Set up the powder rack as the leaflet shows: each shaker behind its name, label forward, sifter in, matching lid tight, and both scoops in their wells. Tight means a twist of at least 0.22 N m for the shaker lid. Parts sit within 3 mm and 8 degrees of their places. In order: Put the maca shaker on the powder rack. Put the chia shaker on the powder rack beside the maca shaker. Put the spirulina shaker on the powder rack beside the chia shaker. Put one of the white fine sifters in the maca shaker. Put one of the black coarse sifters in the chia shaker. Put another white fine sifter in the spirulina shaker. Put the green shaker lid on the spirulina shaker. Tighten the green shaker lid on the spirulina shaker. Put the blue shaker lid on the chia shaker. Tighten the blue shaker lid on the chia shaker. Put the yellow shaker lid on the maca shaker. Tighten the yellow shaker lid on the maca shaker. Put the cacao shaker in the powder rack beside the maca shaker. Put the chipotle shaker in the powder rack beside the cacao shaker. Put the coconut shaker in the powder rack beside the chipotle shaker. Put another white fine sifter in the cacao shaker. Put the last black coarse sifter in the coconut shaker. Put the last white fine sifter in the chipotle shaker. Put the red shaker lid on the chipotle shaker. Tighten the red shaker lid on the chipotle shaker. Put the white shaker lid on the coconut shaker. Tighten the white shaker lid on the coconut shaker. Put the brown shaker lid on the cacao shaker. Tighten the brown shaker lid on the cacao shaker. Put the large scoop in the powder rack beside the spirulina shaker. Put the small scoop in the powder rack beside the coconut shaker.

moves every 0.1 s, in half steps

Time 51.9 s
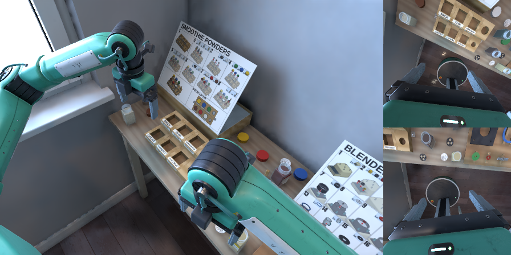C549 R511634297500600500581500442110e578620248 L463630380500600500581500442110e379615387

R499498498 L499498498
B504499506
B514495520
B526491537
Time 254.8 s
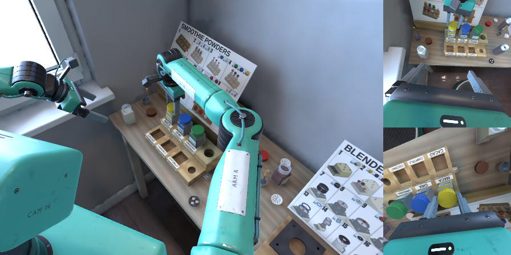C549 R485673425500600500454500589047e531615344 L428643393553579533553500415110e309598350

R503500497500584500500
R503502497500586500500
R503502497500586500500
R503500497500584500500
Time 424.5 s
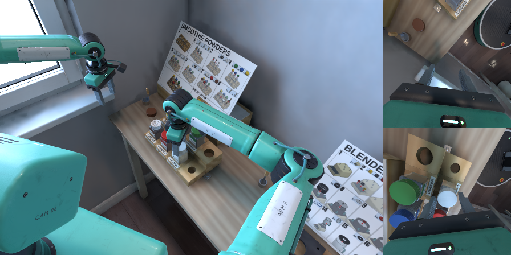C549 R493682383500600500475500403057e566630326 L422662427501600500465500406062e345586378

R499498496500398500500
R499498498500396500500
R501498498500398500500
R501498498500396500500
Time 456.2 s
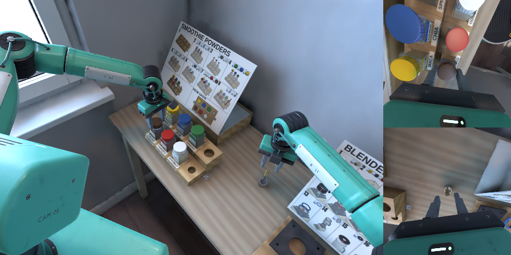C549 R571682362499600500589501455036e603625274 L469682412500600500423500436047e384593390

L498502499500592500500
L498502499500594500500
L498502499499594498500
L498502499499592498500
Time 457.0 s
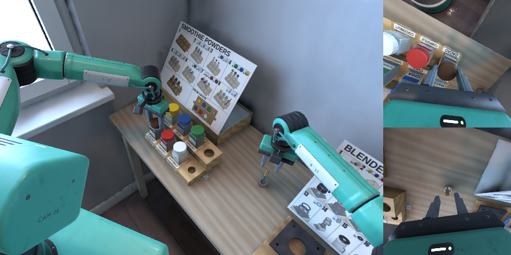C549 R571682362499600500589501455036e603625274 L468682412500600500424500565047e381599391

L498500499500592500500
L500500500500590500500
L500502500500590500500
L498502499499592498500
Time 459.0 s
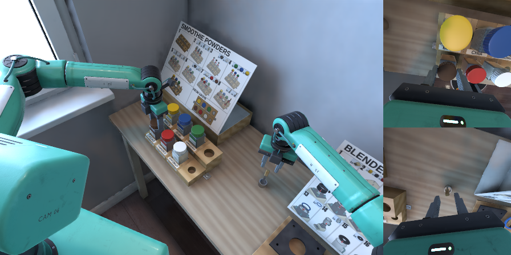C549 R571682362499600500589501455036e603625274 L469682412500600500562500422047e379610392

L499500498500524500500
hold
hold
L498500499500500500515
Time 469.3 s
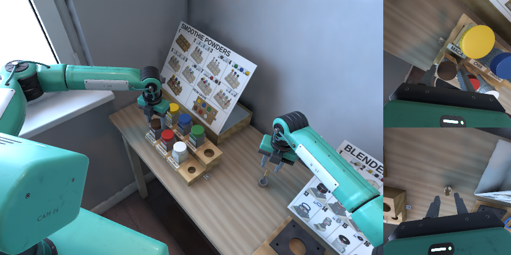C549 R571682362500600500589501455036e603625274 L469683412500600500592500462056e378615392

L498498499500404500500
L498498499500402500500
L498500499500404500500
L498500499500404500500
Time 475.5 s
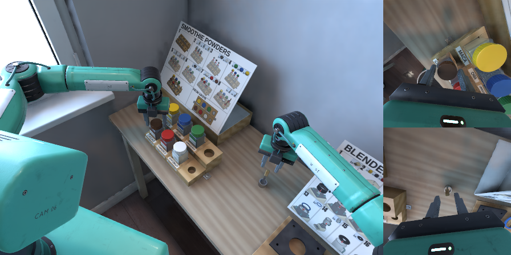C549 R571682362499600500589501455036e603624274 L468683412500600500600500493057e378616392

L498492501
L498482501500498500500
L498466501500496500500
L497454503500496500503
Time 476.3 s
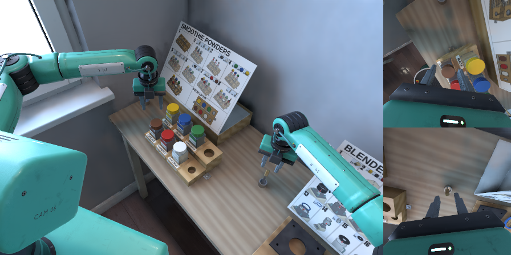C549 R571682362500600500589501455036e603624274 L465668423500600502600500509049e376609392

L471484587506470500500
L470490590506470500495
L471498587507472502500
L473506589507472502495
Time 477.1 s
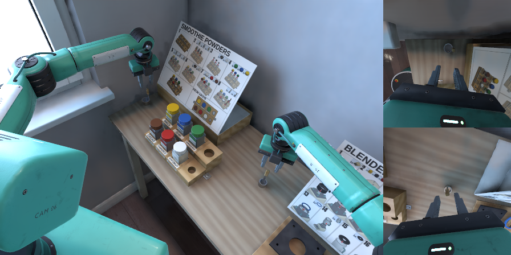C549 R571682362500600500589501455036e603624274 L454672461495600508587500550033e387611393

L486534554505484503500
L489534541504488501500
L493534527502492501500
L496532514502496501503
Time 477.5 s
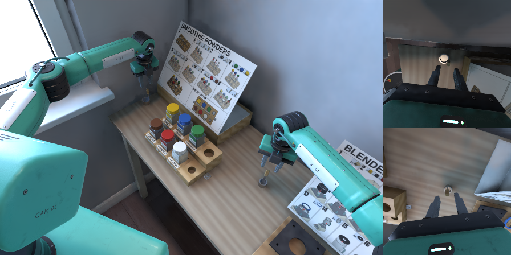C549 R571682362500600500589501455036e603624274 L452680470493599509582501557033e396616393

L500522506
L498512501
L499504498500500500496
hold
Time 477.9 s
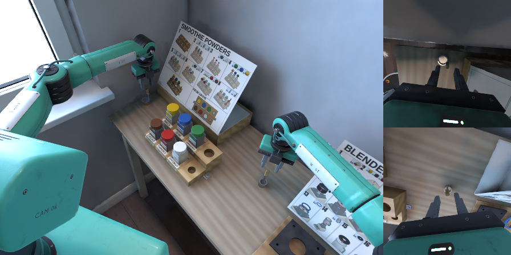C549 R571682362500600500589501455036e603624274 L453683471493599509582501557032e398618393

hold
hold
L497498497
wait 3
L498500499502500499503
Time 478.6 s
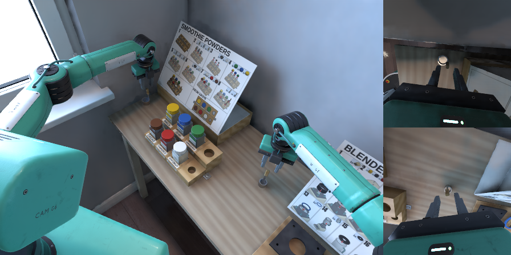C549 R571682362499600500589501455036e603624274 L453683471493599510582501557032e398618393

L498504499502500499497
L498510499
L498516499
L498522501
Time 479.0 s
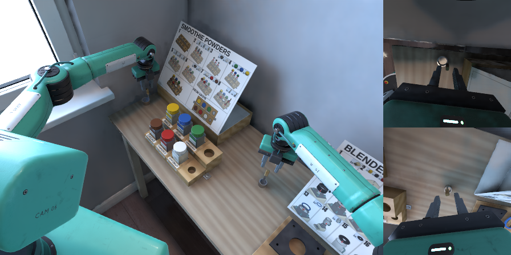C549 R571682362499600500589501455036e603624274 L452686471493599510582500557029e398619393

L498524501500500500496
L498524501
L496522499
L496516499
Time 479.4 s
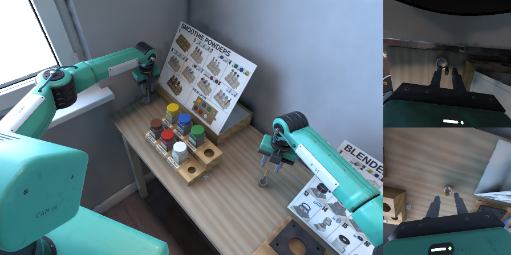C549 R571682362499600500589501455036e603624274 L452692472493599510582500557025e400622392

L496510499
L497508497
L497504497499500498503
L498500499
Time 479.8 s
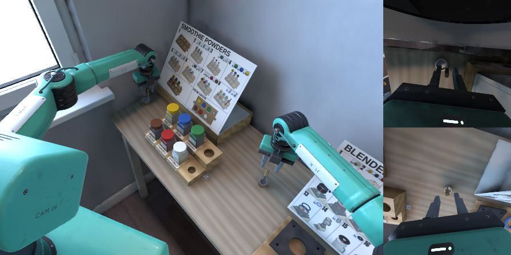C549 R571682362499600500589501455036e603624274 L452693472493599510582500557028e400624392

L498498499500500500496
hold
hold
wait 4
L498498494
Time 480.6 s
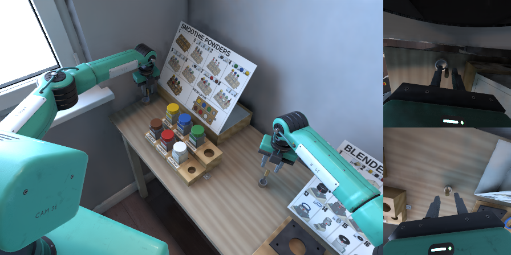C549 R571682362499600500589501455036e603624274 L452693472493599510582500557025e400624392

hold
hold
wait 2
L498498499500500500495
hold
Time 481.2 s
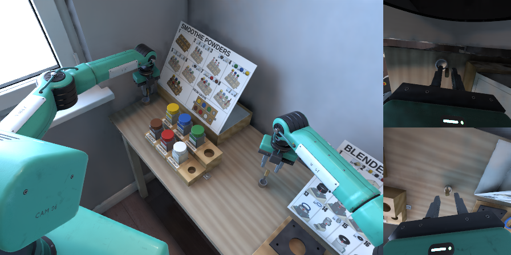C549 R571682362499600500589501455036e603624274 L452693472493599510582500557020e400624392

L497498497500500500495
hold
L497498497502500499495
hold
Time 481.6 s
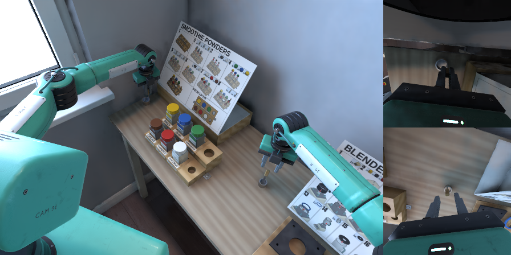C549 R571682362499600500589501455036e603624274 L452693472493599510582500557009e400624392

L497498497500500500497
hold
hold
hold
R498502499500500500503
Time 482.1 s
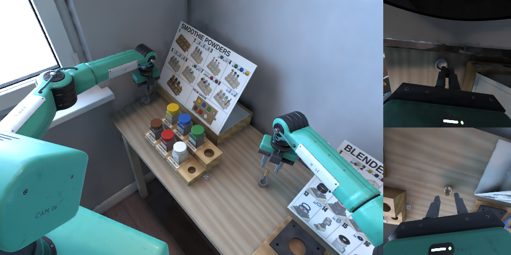C549 R571682362499600500589501455036e603624274 L452693472493599510582500557008e400624392

R498506499
R499510498 L499496498
R499516498500498500495
R499522498
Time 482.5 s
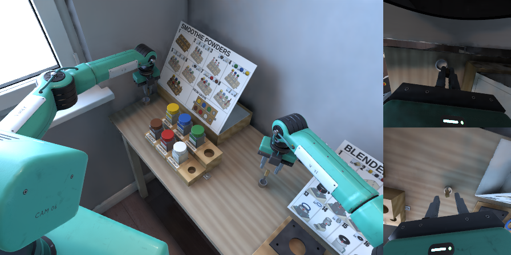C549 R571685362499600500590501456034e603625274 L452693472493599510582500557008e400623392

R499526498500498500495 L497498497
R499526498
R498522499
R498518499500498500500
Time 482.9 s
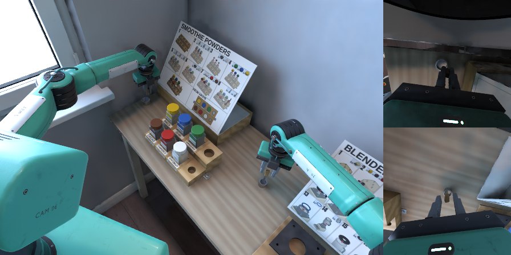C549 R571691362499600500590501456029e602627274 L452693472493599510582500557008e400623392

R499516498
R499510498
R498504499501500498503
hold
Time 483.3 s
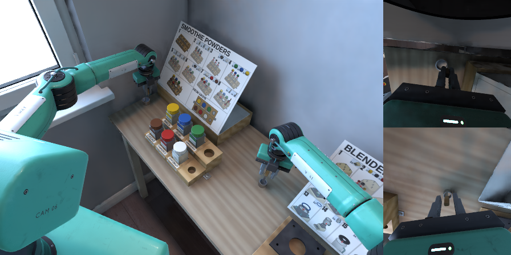C549 R571694362500600500590500457029e602628274 L452693472493599510582500557008e400623392

R498498499500500500500
R498496499500500500496
hold
R499498498
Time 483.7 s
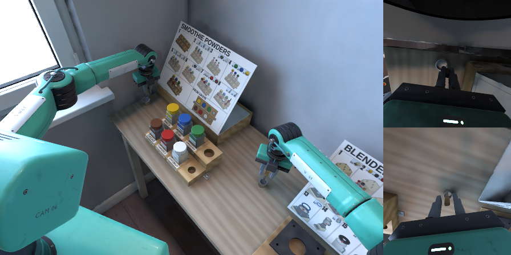C549 R571694362500600500590500457028e602628274 L452693472493599510582500557008e400623392

R499498498
hold
hold
R498498499
R498498499500500500495
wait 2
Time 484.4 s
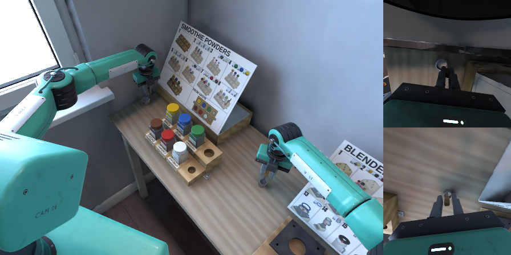C549 R571694362500600500590500457023e602628274 L452693472493599510582500557008e400623392

R498498499500500500495
hold
R499498498500500500495
hold
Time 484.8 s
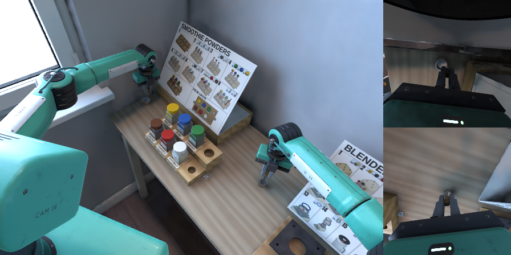C549 R571694362500600500590500457013e602628274 L452693472493599510582500557008e400623392

R498498499500500500496
hold
R498498499500500500497
hold
R499498498500500500497
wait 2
R498490499
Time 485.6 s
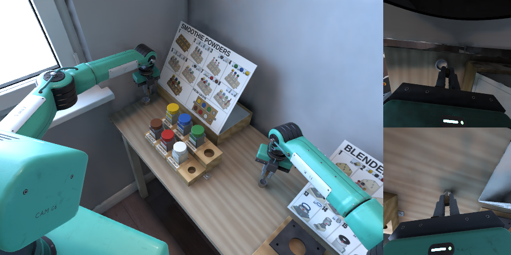C549 R571694362500600500590500457011e602628274 L452693472493599510582500557008e400623392

R498480499500502500500
R498466499502506499500
R496454499502510499500
R489440499500516500500
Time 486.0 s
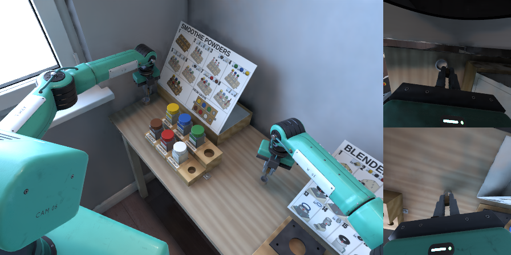C549 R570687362500600501588501453011e602626274 L452693472493599510582500557008e400623392

R482430501498522501500
R471442500500530500500
R462460498499534498500
R458478499500536500500
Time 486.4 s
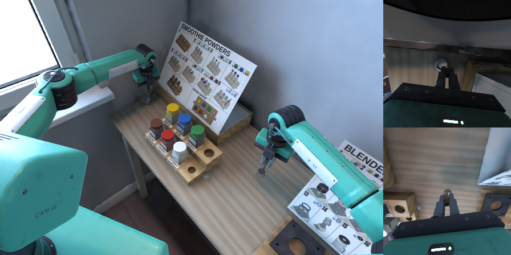C549 R565675362500600500576500436011e602623276 L452693472493599510582500557008e400624392

R456486500500536500500
R456490500498536501500e493496525
R456490498500536500500
R456490498500536500500
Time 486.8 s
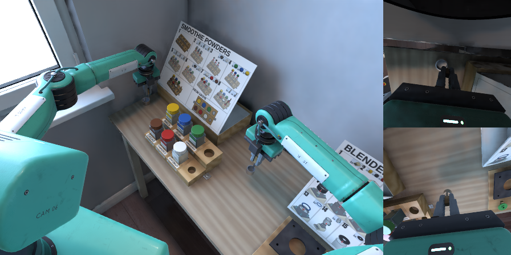C549 R556673362500600500555500417011e601622281 L452693472493599510582500557008e400624392

R454490501500534500500
R454490501500536500500
R454490499501536502500
R452490499501536502500
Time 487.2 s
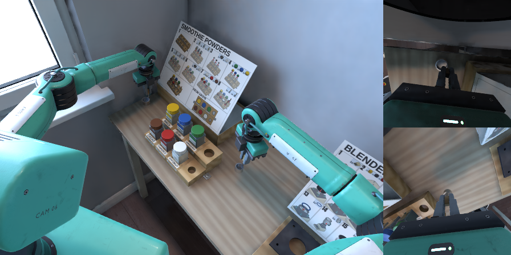C549 R546671363500600500531500405011e599622286 L452693472493599510582500557008e400624392

R452490499500534500500
R454490499500536500500
R454492499500536500500
R454492499500536500500
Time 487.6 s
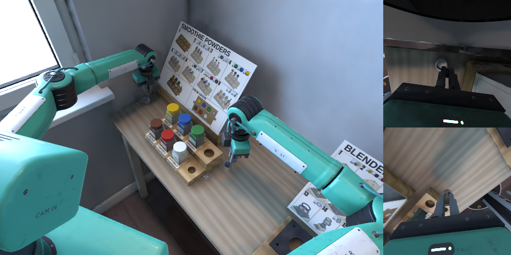C549 R536670363500600500503500400011e596622292 L452693472493599510582500557008e400624392

R454494501500534500500
R457496502500534500500
R457500504500536500500
R455502504501536502500
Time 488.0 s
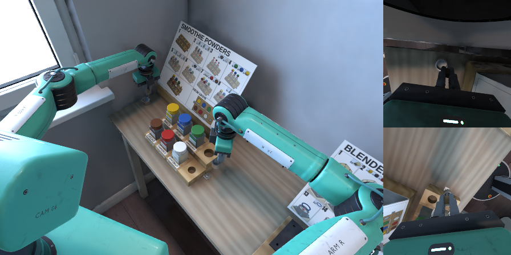C549 R526669364500600500476500403011e592623299 L452693472493599510582500557008e400624392

R458502506501536502500e480500531
R458504506500536500500
R458504506500536500500
R460504505500534500500
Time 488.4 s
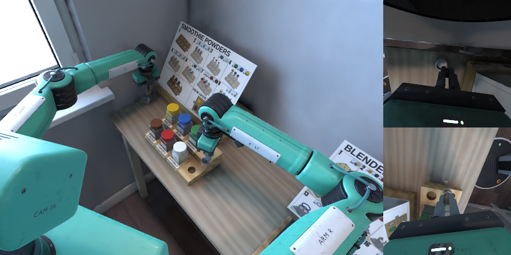C549 R517670365500600500450500413011e588624305 L452693472493599510582500557008e400623392

R462502505500532500500
R466504504500530500500
R470506502502528499500
R471512502502526499500
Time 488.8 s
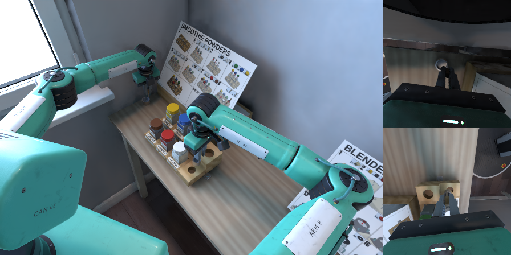C549 R509672367500600500431500427011e583625311 L452693472493599510582500557008e400623392

R475522501500522500500
R484530501500514500500
R491534498500506500500
R497532497501502502500
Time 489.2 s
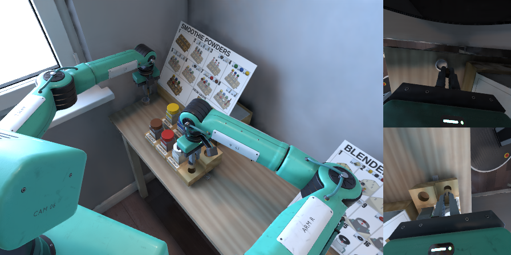C549 R505678367500600500423500436011e581629313 L452693472493599510582500557008e400623392

R499526496
R499516498
R499508498
R499502498
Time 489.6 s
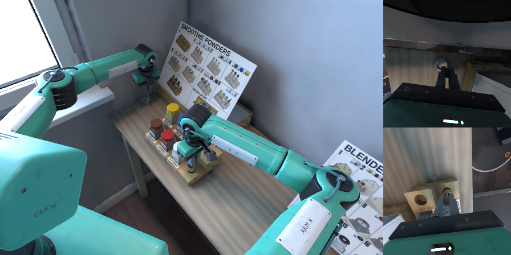C549 R505683367499600500423500436011e581631312 L452693472493599510582500557008e400623392

R499500498
hold
hold
R500500500499502498500
R502502499
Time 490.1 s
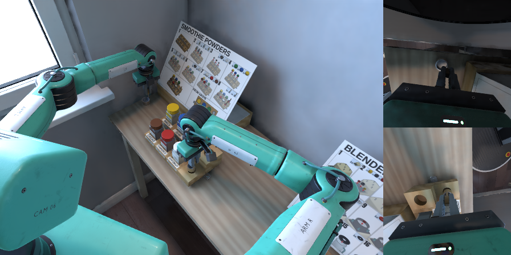C549 R505683367500600500423500436011e580631313 L452693472493599510582500557008e400623392

R501504498
R501504498
hold
R501498498
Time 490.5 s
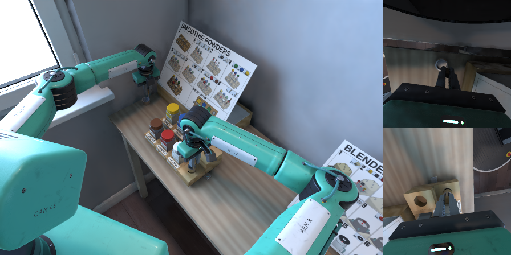C549 R506684367500600500423500437011e580632312 L452693472493599510582500557008e400623392

hold
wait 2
R499502498
R499506498
R499508498
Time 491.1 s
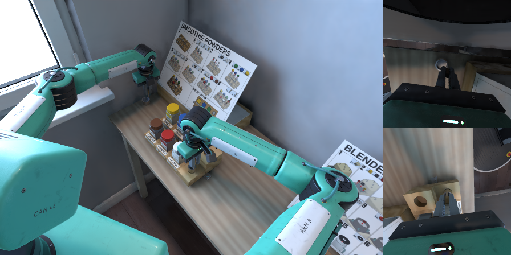C549 R506685367500600500423500437011e581632312 L452693472493599510582500557008e400623392

R499506498
R499506498
R499508498
R499508498
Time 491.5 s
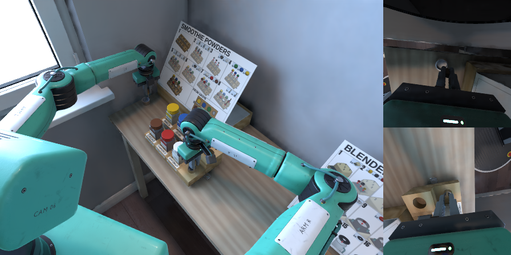C549 R506686367500600500423500437011e580633312 L452693472493599510582500557008e400623392

R499506498
R499504498
R499506498
R499506498
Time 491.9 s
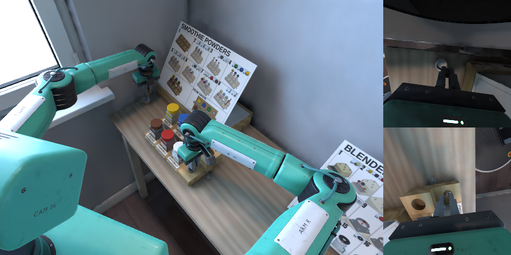C549 R506689367500600500423500437011e580634312 L452693472493599510582500557008e400623392

R500506500
R501506498
R501506498
R499506498
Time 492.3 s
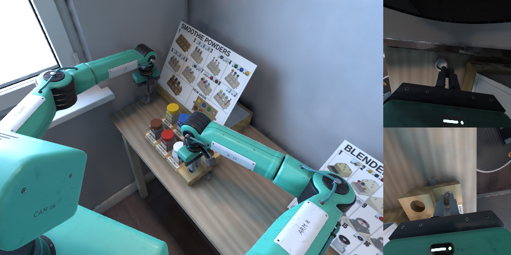C549 R506690367500600500423500436011e580635312 L452693472493599510582500557008e400623392

R499506498
R499506498
R499498498
hold
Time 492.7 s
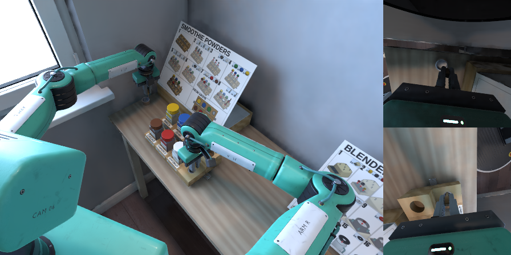C549 R506691367500600500423500437011e580635312 L452693472493599510582500557008e400623392

hold
hold
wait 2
R499498498500500500523
hold
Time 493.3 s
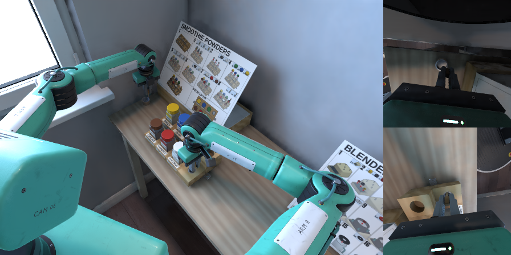C549 R506691367500600500423500437013e580635312 L452693472493599510582500557008e400623392

hold
hold
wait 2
R501492498
R501484498
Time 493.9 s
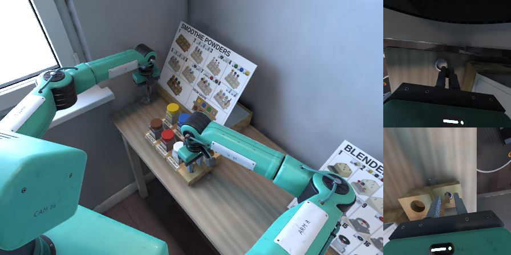C549 R506690367500600500423500436034e580635312 L452693472493599510582500557008e400623392

R499472498
R499458498
R501444498
R502434493500500500505
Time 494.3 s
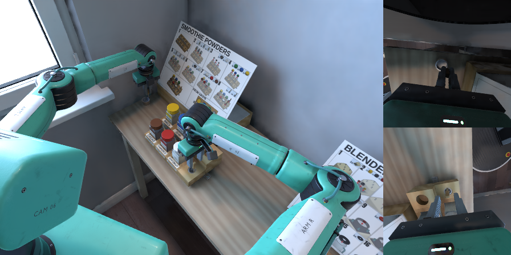C549 R506680367500600500423500437034e581631312 L452693472493599510582500557008e400623392

R513430480500496500500
R525434464500494500500
R539454447500492500500
R548474434500490500505
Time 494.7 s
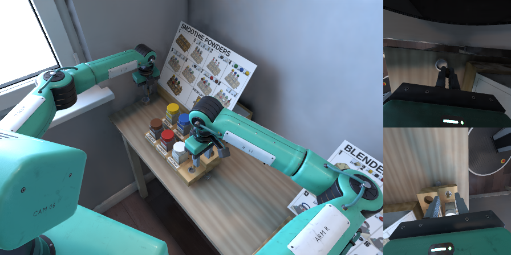C549 R511668360500600500425500433039e587624306 L452693472493599510582500557008e400623392

R550482429500490500500
R550484427500490500504
R550484427500490500500
R550484427498490501504
